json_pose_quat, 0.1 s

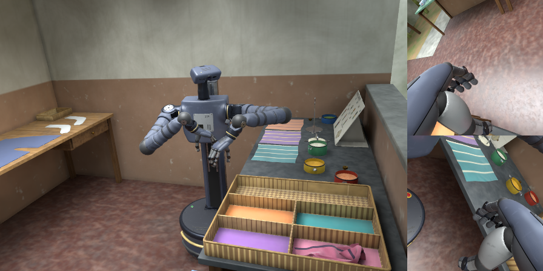R 362 53 941, -1 1 -100, -50 86 1, 70, tips 15 4 124, 21 89 125, 4 89 126, -13 89 122, -27 90 109. L 548 162 944, 1 -1 -100, -50 86 -2, 70, tips 15 -4 124, 21 -89 125, 4 -89 126, -13 -90 122, -28 -92 108. Base. Camera 1998 419 1630, -92 -21 -34, -19 98 -8
{"right": {"position": [0.362, 0.053, 0.941], "rotation": [0.001, 0.260, -0.966, -0.006], "gripper": 0.070, "thumb": [0.015, 0.004, 0.124], "index": [0.021, 0.089, 0.125], "middle": [0.004, 0.089, 0.126], "ring": [-0.013, 0.089, 0.122], "little": [-0.027, 0.090, 0.109]}, "left": {"position": [0.548, 0.162, 0.944], "rotation": [0.003, -0.261, 0.965, -0.008], "gripper": 0.070, "thumb": [0.015, -0.004, 0.124], "index": [0.021, -0.089, 0.125], "middle": [0.004, -0.089, 0.126], "ring": [-0.013, -0.090, 0.122], "little": [-0.028, -0.092, 0.108]}, "base": [0.000, 0.000, 0.000]}

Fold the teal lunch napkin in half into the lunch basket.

{"right": {"gripper": 0.069, "middle": [0.004, 0.088, 0.126], "ring": [-0.013, 0.090, 0.122], "little": [-0.027, 0.092, 0.108]}, "left": {"thumb": [0.015, -0.005, 0.124], "middle": [0.004, -0.088, 0.126], "little": [-0.028, -0.091, 0.109]}, "base": [-0.047, 0.000, 0.000]}
